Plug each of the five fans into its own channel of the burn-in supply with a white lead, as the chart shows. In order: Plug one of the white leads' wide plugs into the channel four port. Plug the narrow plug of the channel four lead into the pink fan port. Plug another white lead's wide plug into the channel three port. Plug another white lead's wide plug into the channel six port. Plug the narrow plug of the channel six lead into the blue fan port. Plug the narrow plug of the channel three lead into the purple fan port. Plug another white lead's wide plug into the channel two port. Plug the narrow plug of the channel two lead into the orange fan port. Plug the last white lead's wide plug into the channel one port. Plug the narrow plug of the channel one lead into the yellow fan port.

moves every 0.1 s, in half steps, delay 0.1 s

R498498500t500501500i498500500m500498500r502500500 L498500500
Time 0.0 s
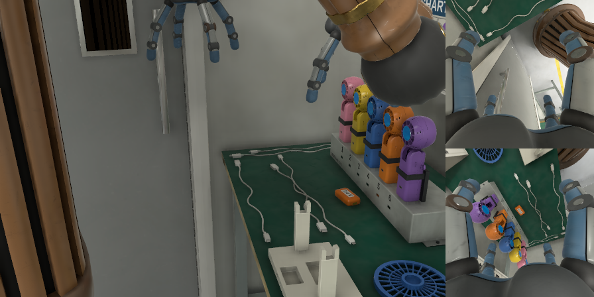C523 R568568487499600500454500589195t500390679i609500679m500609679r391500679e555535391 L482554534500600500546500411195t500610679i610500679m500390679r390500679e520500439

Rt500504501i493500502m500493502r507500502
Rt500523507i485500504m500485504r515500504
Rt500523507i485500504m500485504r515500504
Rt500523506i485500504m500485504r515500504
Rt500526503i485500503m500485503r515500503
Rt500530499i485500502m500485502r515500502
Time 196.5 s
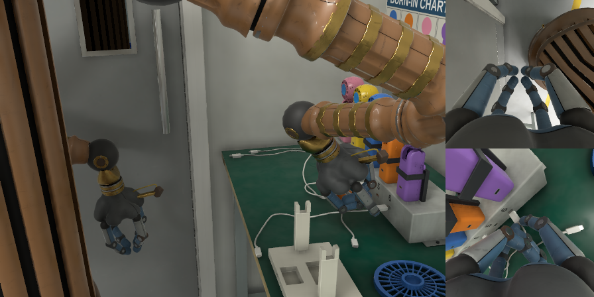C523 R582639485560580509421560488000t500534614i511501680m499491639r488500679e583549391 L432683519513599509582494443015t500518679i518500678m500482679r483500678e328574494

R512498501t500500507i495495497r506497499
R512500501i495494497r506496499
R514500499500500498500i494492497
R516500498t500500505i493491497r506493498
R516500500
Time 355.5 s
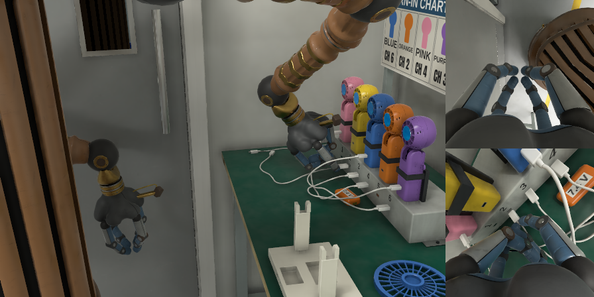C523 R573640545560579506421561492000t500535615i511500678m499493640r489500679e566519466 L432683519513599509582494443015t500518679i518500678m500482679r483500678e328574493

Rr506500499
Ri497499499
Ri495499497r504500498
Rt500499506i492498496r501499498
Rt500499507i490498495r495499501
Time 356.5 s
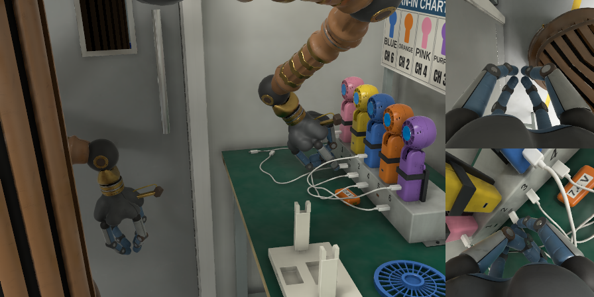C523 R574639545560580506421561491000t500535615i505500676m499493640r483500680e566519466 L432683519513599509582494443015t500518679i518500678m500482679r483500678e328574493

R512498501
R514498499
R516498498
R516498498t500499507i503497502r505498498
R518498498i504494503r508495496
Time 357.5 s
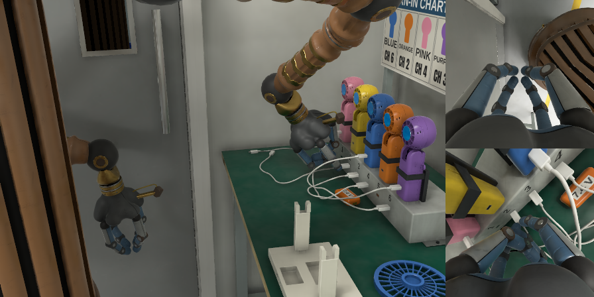C523 R575639546560580506420560491000t500535615i511501679m499493640r491500679e567519466 L432683519513599509582494443015t500518679i518500678m500482679r483500678e328575493

hold
hold
R510498497
R504498496
R502500496
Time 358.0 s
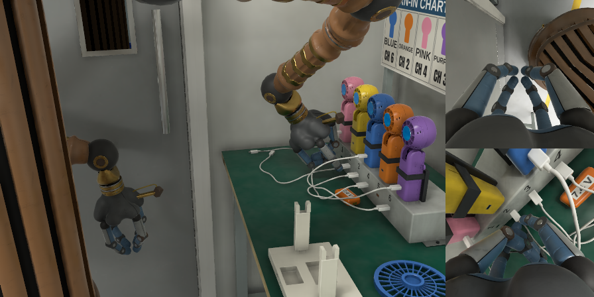C523 R575639546560580506420560491000t500535614i513500681m499492639r493499678e567519466 L432683519513599509582494443015t500518679i518500678m500482679r483500678e328575493

R500500496
R502498496
Ri498505498r496506502
R504498496i499508498r493510502
Ri499510498r494510501
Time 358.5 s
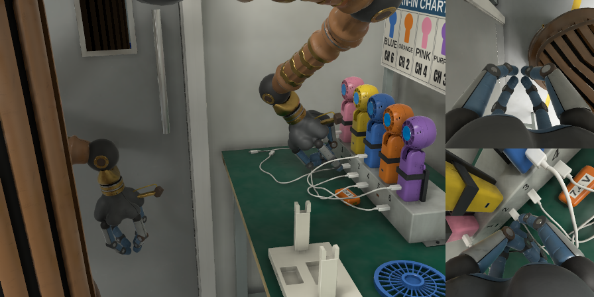C523 R574639546560580506421560491000t500535615i513497682m499493640r493495678e567519466 L432683519513599509582494443015t500518679i518500678m500482679r483500678e328574493

Rt500499506i498508498r495507501
Rt500500507i497500499r500499500
R496498498i497496499r502496500
R494498499r503495499
Ri498497499
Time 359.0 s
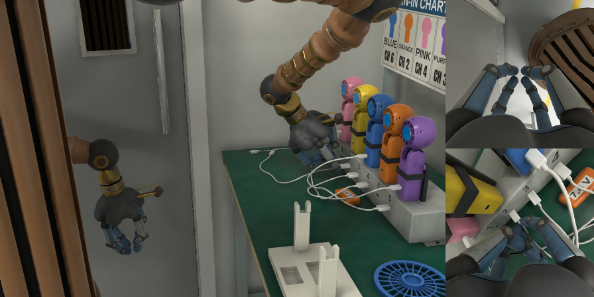C523 R575639545560580506421561491000t500535615i512503680m499493639r488503679e567519466 L432683519513599509582494443015t500518679i518500678m500482679r483500678e328574493

Rt500499505
Rr501499500
hold
Ri506499501r494499501
Rt500499506
Rt500499507i506500501
Ri506500500r494500500
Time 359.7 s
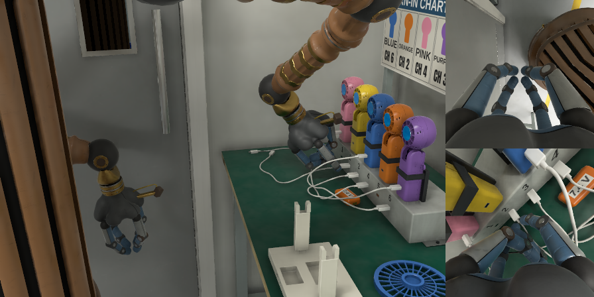C523 R574639545560580506421561491000t500535615i515500680m499493639r487500679e566519466 L432683519513599509582494443015t500518679i518500678m500482679r483500678e328574493

Ri506500500r494500500
Ri504500500r496500500
R500498498t500499505i500500499r498500500
hold
hold
hold
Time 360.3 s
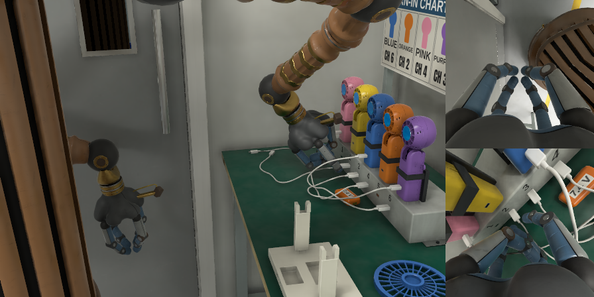C523 R574639546560580506421561491000t500535615i520500679m499493640r481500679e566519466 L432683519513599509582494443015t500518679i518500678m500482679r483500678e328574493

Rt500499506
Rt500499507
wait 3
R502498496t500499505
hold
R502498498
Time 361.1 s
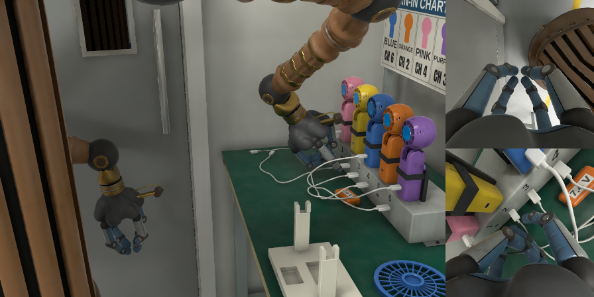C523 R574639545560580506421561491000t500535615i520500679m499493640r481500679e567519466 L432683519513599509582494443015t500518679i518500678m500482679r483500678e328574493

hold
Rt500499506
R498496496t500499507
R489482495500500502500e500484504
R481468494500500504500
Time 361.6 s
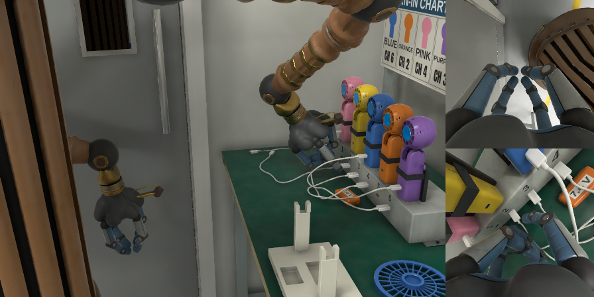C523 R574639545560580506421561491000t500535615i520500679m499493639r481500679e567519466 L432683519513599509582494443015t500518679i518500678m500482679r483500678e328574493

R475460495
R469460493498500502500t500499505
R456458499498494502500
R444460506500488500500
R444474520500478500500e488478517
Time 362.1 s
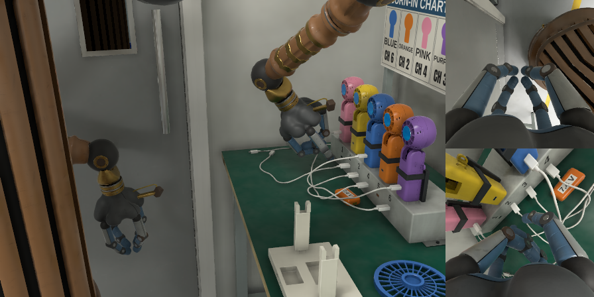C523 R566629545558581507419558489000t500535615i520500679m499493640r480500679e568512466 L432683519513599509582494443015t500518679i518500678m500482679r483500678e328574493

R447494534500470500500t500499506e482488522
R452504537500466500500e482494520
R452504537500464500500t500500507
R452504537500464500500
R452506537500464500500
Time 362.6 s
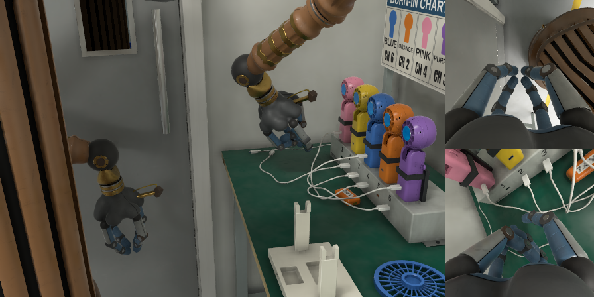C523 R552626554554581523426559468000t500535615i520500679m499493639r480500679e564508471 L432683519513599509582494443015t500518679i518500678m500482679r483500678e329574493

R454504537502464502500t500499505
R453504535502464502500
R451504535500464500500e486494516
R452504537500464500500e486494516
R458508539502464502500t500499506e493510507
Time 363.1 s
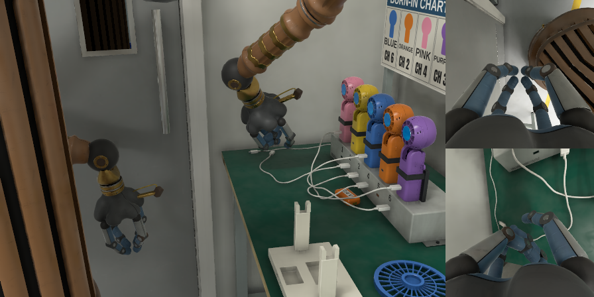C523 R538629566543581539441559444000t500535615i520500679m499493640r480500679e560508475 L432683519513599509582494443015t500518679i518500678m500482679r483500678e328574493

R464514538502466502500t500499507e501532494
R480526536500468502500e503540492
R496536537502470502500e498534498
R504538534502476502500e494530501
R507532525502482500500t500499505e499536492
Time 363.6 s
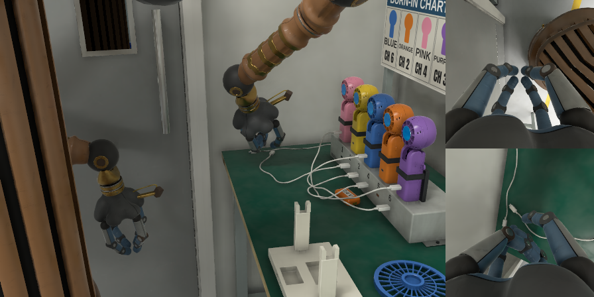C523 R530635578529581551461558429000t500535615i520500679m499493640r480500679e559514476 L432683519513599509582494443015t500518679i518500678m500482679r483500678e328575493

R507520511502490500500e501528494
Re503514494
hold
Rt500499506
Rt500499507i494500500r506500500
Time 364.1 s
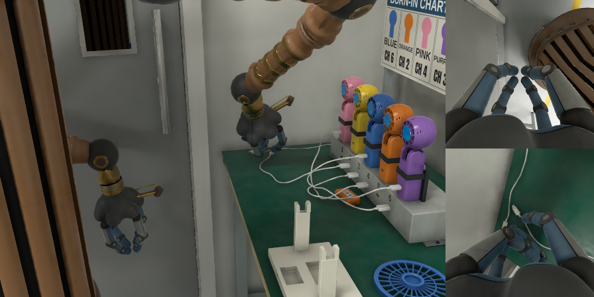C523 R531640582524581553468559426000t500535615i520500679m499493640r480500679e558519475 L432682519513599509582494443015t500518679i518500678m500482679r483500678e328574493

hold
Ri494500499r506500499
Ri496500499r504500499
Rt500499505r502500500
Rt500499504
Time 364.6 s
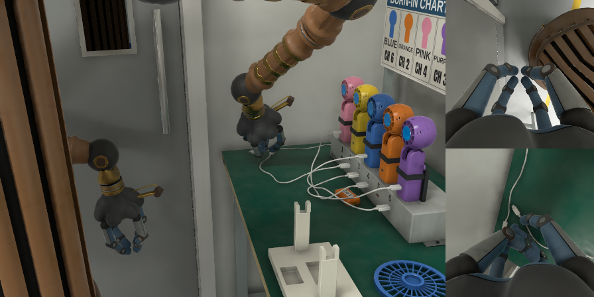C523 R531640582524581553467559426000t500535615i513500679m499493640r487500679e559519475 L432683519513599509582494443015t500518679i518500678m500482679r483500678e328574493

hold
Rt500499505
Rt500499506
Rt500500507
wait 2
R502510504500502500500t500499507
R503520510500504500500t500499505
R503522512500504500500
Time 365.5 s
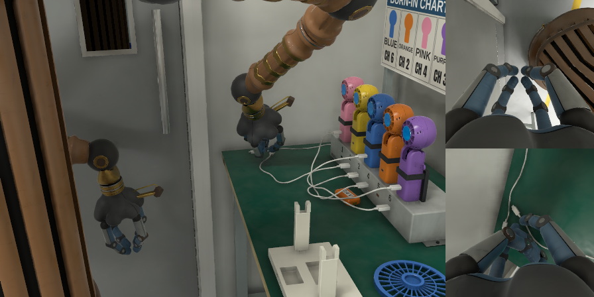C523 R531641582525581553467559426000t500535615i512500679m499493640r487500679e558520475 L432683519513599509582494443015t500518679i518500678m500482679r483500678e328574493

R505518510
R505514508500502500500
R505510506t500499506
R505504508t500499507
R507504507r499501500
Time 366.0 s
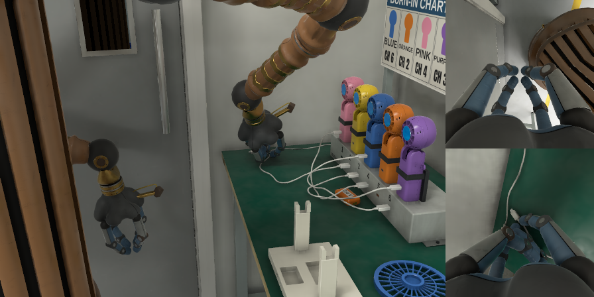C523 R532646585526581552465558427000t500535615i512500678m499493639r488499679e554524477 L432683519513599509582494443015t500518679i518500678m500482679r483500678e328574493

R504506504i501501502r499502501
R502510500i503502502r497503502
Rt500499505i503503503r496504503
Rt500499504i506504503r494505503
Ri507506504r493506504
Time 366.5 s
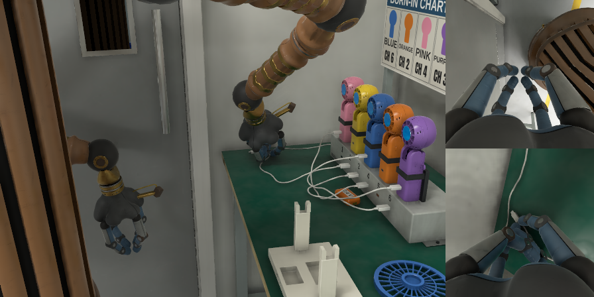C523 R533646587526581552465558427000t500535615i510498678m499493640r490499678e554525477 L432683519513599509582494443015t500518679i518500678m500482679r483500678e329574493

hold
Rt500499506i490501494r511501493
Rt500499507i487501492r513500492
hold
R500508498i490503494r509502495
hold
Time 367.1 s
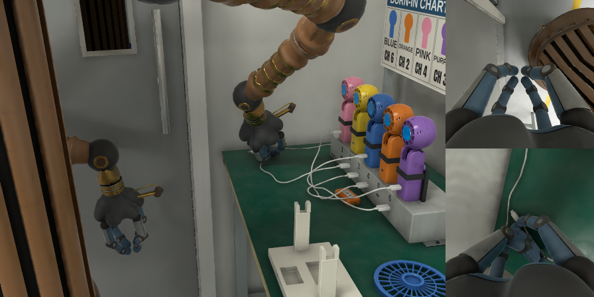C523 R533646587526581552465558427000t500535615i508498677m499493639r492498677e554525477 L432683519513599509582494443015t500518679i518500678m500482679r483500678e329574494

Rt500499505i491504495
Rt500499504
hold
Rt500499505r508502495
Rt500499506
Rt500500507i492504496r508502496
Rr507502496
hold
R502504498i493505496
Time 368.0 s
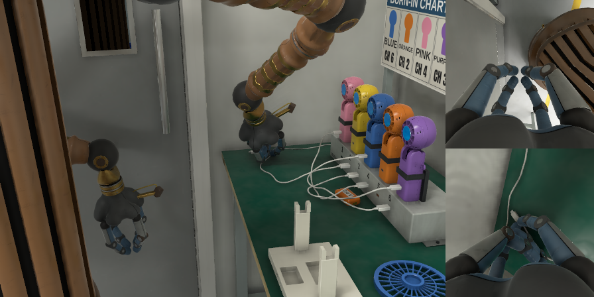C523 R533646587526581552465559427000t500535615i509498677m499493640r492499677e553525478 L432683519513599509582494443015t500518679i518500678m500482679r483500678e329574494

R502490496500502502500t500499505r507503496
R499472490500504502500
R498460482500508500500i493501496r508500495
R495462476500510500500i492500495
R498478482500508500500t500499506r509498495
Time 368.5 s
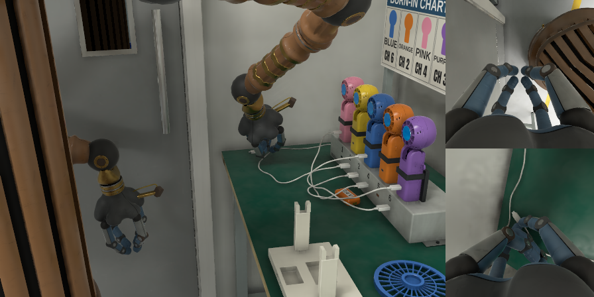C523 R533640585528581551462558428000t500535615i508501677m499493640r492502677e556522476 L432683519513599509582494443015t500518679i518500678m500482679r483500678e328574493

Rt500499507i492501495r509499495
R500498498
Ri491502495r509500494
R499494494500502500500e497494506
R504480479500512500500
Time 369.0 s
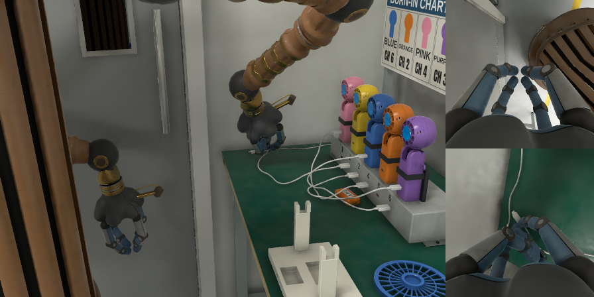C523 R533639583529581550460558429000t500535615i509502678m499493640r492502677e557520476 L432683519513599509582494443015t500518679i518500678m500482679r483500678e328574493

R510462463500524500500
R515450450500532498500
R516446444500534498500
R518446442500536500500
R520448442500536500500e513474491
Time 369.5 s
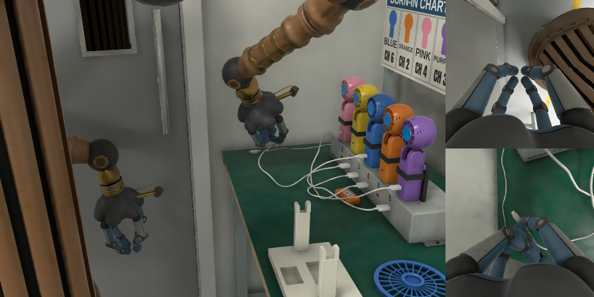C523 R537627571541581542443559442000t500535615i509502678m499493640r493502676e561514473 L432683519513599509582494443015t500518679i518500678m500482679r483500678e328575493

R523458437498536498500e513478489
R527464433498536498500e516482484
R529470429498534500500e520486480
R531474428498532500500e522490476
R531476428498532498500e522488476
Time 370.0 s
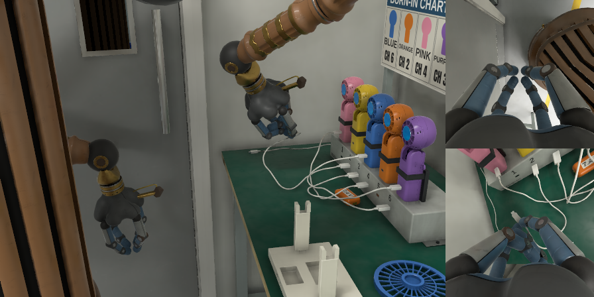C523 R544617553552581527428558463000t500535615i509502678m499493640r493502676e567508467 L432683519513599509582494443015t500518679i518500678m500482679r483500678e328574493

R532480426500530498500e521494474
R532484424500526498500e525496467
R530486424498522500500e526494463
R528496425498518500500e526492463
R528500425498514500500e528498457
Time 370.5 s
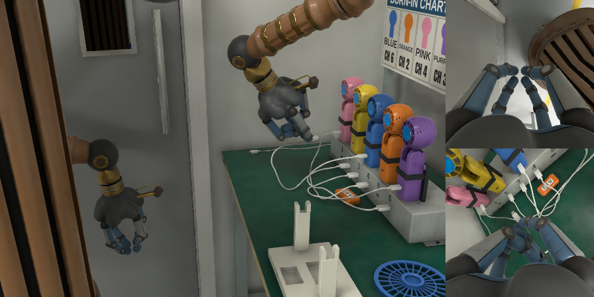C523 R553613533557581514421558481000t500535615i509502678m499493640r493502676e575506458 L432683519513599509582494443015t500518679i518500678m500482679r483500678e329574493

R528502425498510498500e529498453
R528504427500510500500e525494455
R526510427498508500500
R529510429498506500500
R533516432500506500500
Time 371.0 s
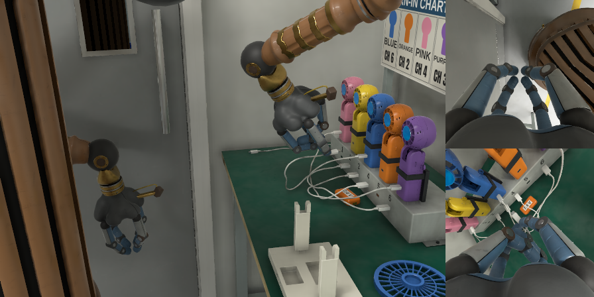C523 R561614513558581509420558488000t500535615i509502678m499493640r493502676e583504445 L432683519513599509582494443015t500518679i518500678m500482679r483500678e328574493

R537522436
R535524450
R526522463
R514512480e505498487
R503502492
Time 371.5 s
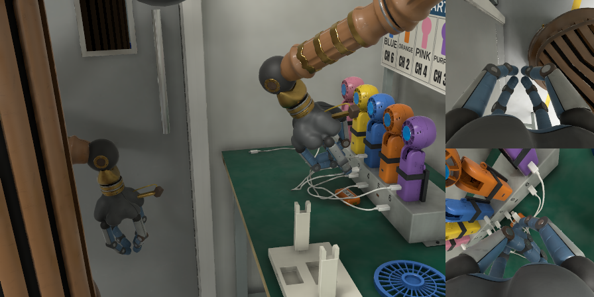C523 R570620499558581507419558489000t500535615i509502678m499493639r493502676e588506431 L432683519513599509582494443015t500518679i518500678m500482679r483500678e328574493

hold
hold
R520498502498500504500
R540498502499500506500
R544496501499502508500
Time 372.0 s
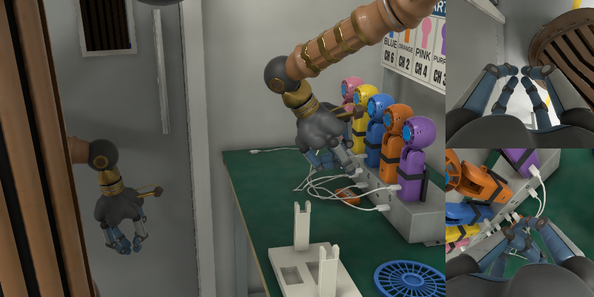C523 R573620500556582507418557489000t500535615i509502678m499493639r493502676e589504430 L432683519513599509582494443015t500518679i518500678m500482679r483500678e328574494

R536496500501500508500
R526498499500500504500
R518498500
hold
hold
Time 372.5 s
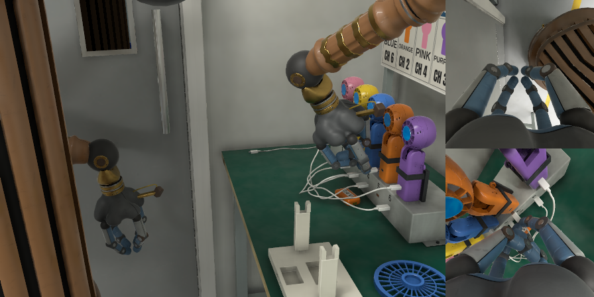C523 R581620500553585506416553489000t500535615i509502678m499493639r493502676e590502424 L432683519513599509582494443015t500518679i518500678m500482679r483500678e328574493

hold
hold
R504500498
R506500499
R506500499
hold
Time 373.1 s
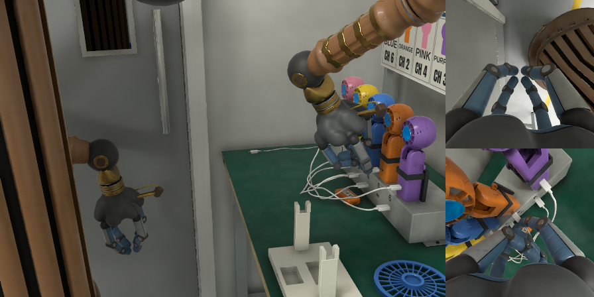C523 R581620500553585506416553489000t500535615i509502678m499493639r493502676e591502424 L432683519513599509582494443015t500518679i518500678m500482679r483500678e328574493

R502502498
hold
R500502500
R500502502
R500504500
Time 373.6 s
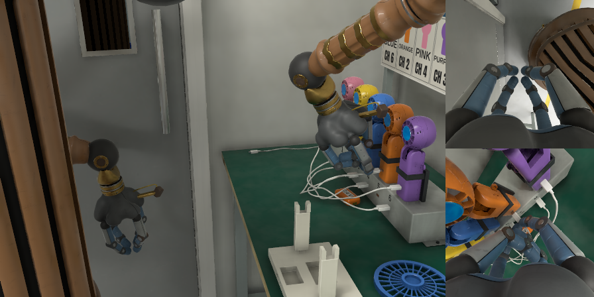C523 R582621501553585506416553489000t500535615i509502678m499493639r493502676e591502424 L432683519513599509582494443015t500518679i518500678m500482679r483500678e328574493

R500504500
R500502500
R500502500
R502500498
R504496498
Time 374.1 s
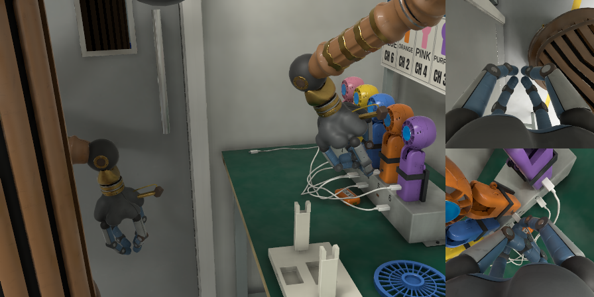C523 R582622501553585506416553489000t500535615i509503678m499493639r493502676e590503424 L432683519513599509582494443015t500518679i518500678m500482679r483500678e328574493

R504494498
R504496498
hold
R502498498
hold
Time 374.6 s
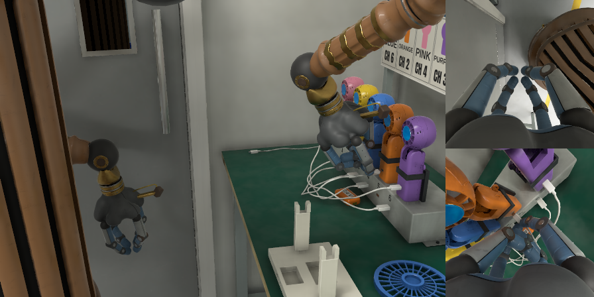C523 R583621501553585506416553489000t500535615i509504678m499493639r493503676e591503424 L432683519513599509582494443015t500518679i518500678m500482679r483500678e328574493

hold
R498498496
R494498497
R490498497
R488498497i489501494r510500494
R489496495i489501493r510500493
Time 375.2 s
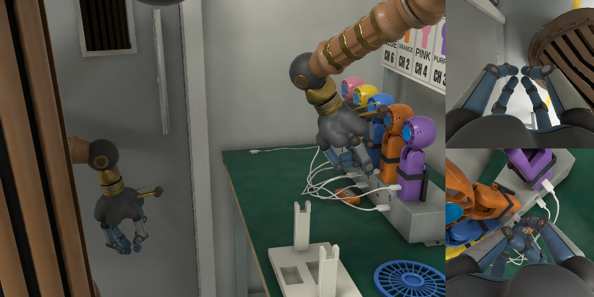C523 R582621501553585506416553489000t500535615i509503678m499493639r493502676e590503424 L432683519513599509582494443015t500518679i518500678m500482679r483500678e328574494

R493492495t500499505i488501493r511500493
R497494494t500499504e500488502
Re500492502
Rt500499505i487500492
hold
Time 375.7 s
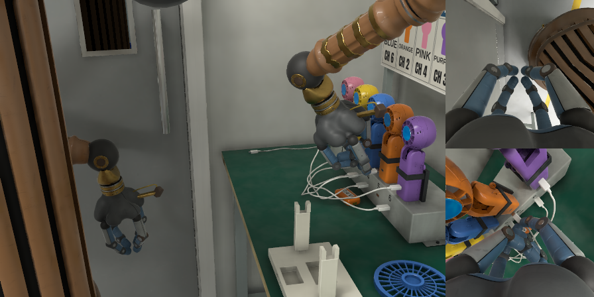C523 R581620500553585506416553489000t500535614i510504678m499493639r494502675e590502424 L432683519513599509582494443015t500518679i518500678m500482679r483500678e328575493

hold
R504498500
R508496499
R506496499
R502498500
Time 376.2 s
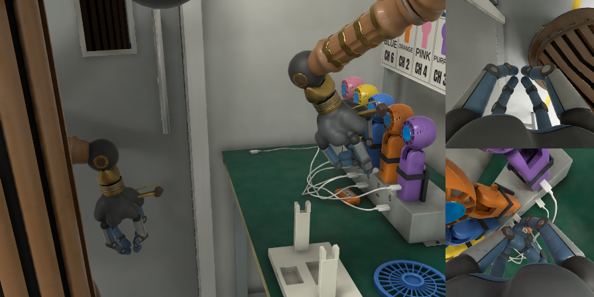C523 R582620500553585506416553489000t500534615i510504678m499492639r494502675e591501424 L432683519513599509582494443015t500518679i518500678m500482679r483500678e328575493

R502502500
hold
R500502500
R500502500
R500502500
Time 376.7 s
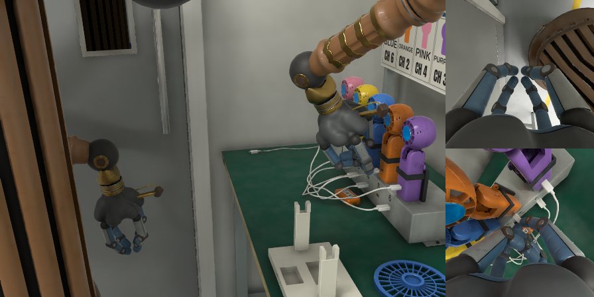C523 R582621501553585506416553489000t500534614i510504678m499492639r494502675e590502424 L432683519513599509582494443015t500518679i518500678m500482679r483500678e328575493

R500502500
R500502500
R502502500
hold
R504498498
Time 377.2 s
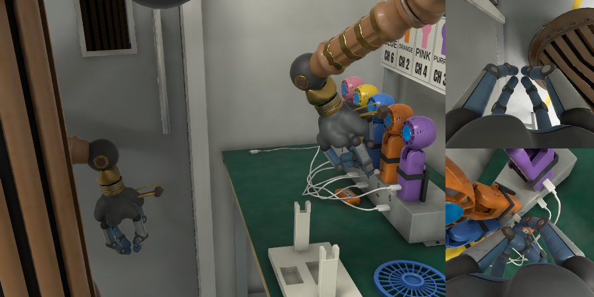C523 R583622502553585506416553489000t500534615i510504678m499492639r494503675e590502425 L432683519513599509582494443015t500518679i518500678m500482679r483500678e328575493

R504496498
R504494496
R504496496
hold
hold
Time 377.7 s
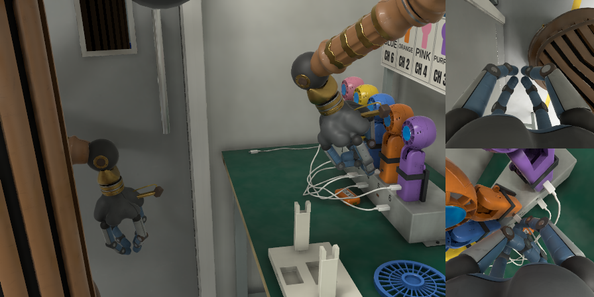C523 R583621501553585506416553489000t500535614i510505678m499492639r494504675e591502424 L432683519513599509582494443015t500518679i518500678m500482679r483500678e328575493

hold
R496498498
R492498497
R485502496501500490500
R483506494502500480500
R487504495502500486500
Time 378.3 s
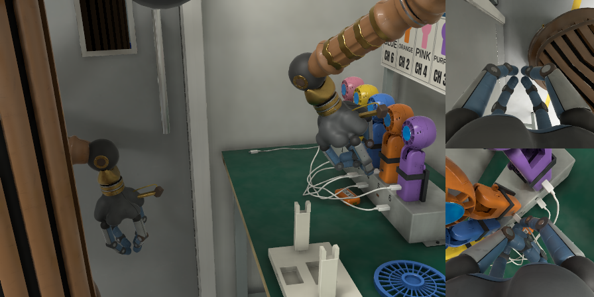C523 R582621501555583506418556489000t500534615i510504678m499492639r494503675e590503425 L432683519513599509582494443015t500518679i518500678m500482679r483500678e328575493

R494500499501500494500
hold
hold
R502496498500506502500
R502492500501512506500
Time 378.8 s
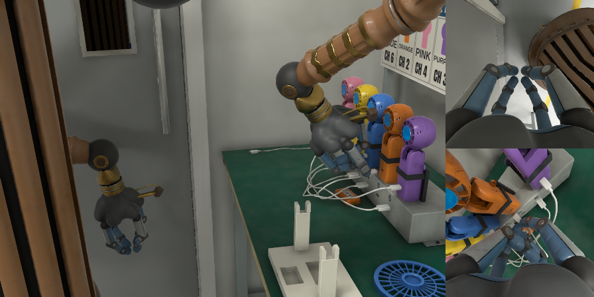C523 R581622501561579507422561490000t500534614i510504678m499492638r494503675e589505429 L432683519513599509582494443015t500518679i518500678m500482679r483500678e328575493

R502492500499514506500
R502492500499512506500
R502496500
R502498500500502500500
R500498498
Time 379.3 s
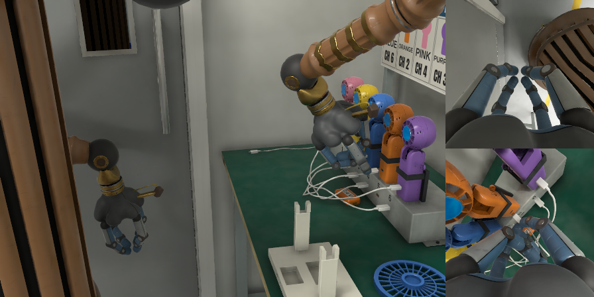C523 R582620501558582501418558498000t500534614i510504678m499492639r494503675e589505428 L432683519513599509582494443015t500518679i518500678m500482679r483500678e328575493

hold
hold
R502498498
R504498498
R506500499
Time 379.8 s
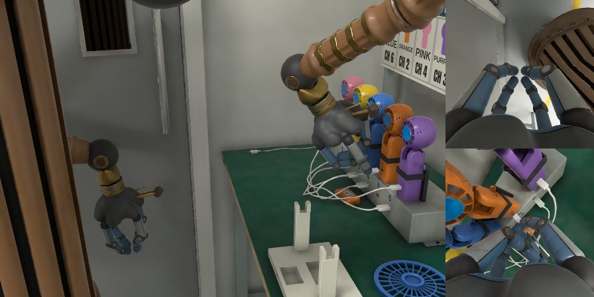C523 R582620501558582501419558498000t500534614i510504678m499492639r494503675e589505428 L432683519513599509582494443015t500518679i518500678m500482679r483500678e328575493

R504500500
R502500498
R502498498
R504498498
R504500500
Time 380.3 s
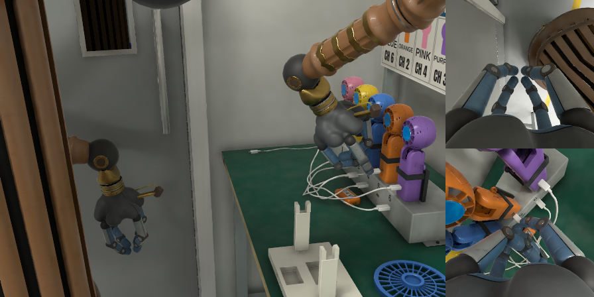C523 R583621501558582501418558498000t500534614i510504678m499492639r494503675e589505428 L432683519513599509582494443015t500518679i518500678m500482679r483500678e328575493

R504500500
R504498498
hold
hold
hold
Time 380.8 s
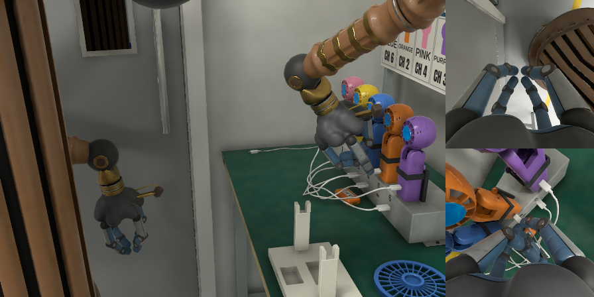C523 R583621501558582501418558498000t500534615i510505678m499492639r494504675e589505428 L432683519513599509582494443015t500518679i518500678m500482679r483500678e328575493

R502498498
R502496498
R504496498
hold
R506498499
hold
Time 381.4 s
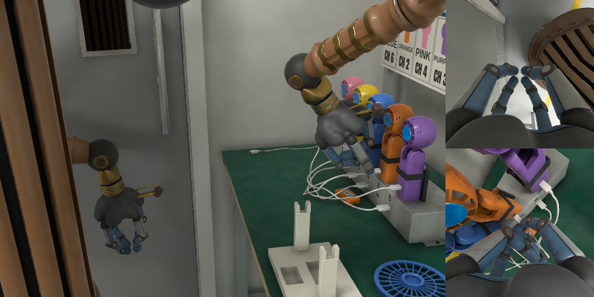C523 R584620501558582501418558498000t500535614i510505678m499492639r494504675e589505428 L432683519513599509582494443015t500518679i518500678m500482679r483500678e328575493

R508498497
hold
hold
hold
R506500497506500499500
